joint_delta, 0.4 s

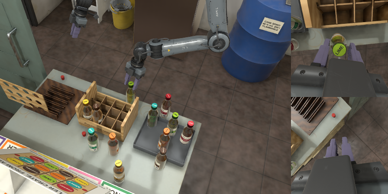R joints -11 27 -13 115 -36 -73 73, 407 -252 1125, 39 -8 -92, -21 -98 0, 15. L joints -4 30 -47 102 3 -68 60, 349 155 1022, 34 6 -94, 16 -99 0, 46. Torso joints 788. Base. Camera 968 822 2134, -45 -40 -80, -73 68 6

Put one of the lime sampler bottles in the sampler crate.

L500501498501501500500472 B500500500
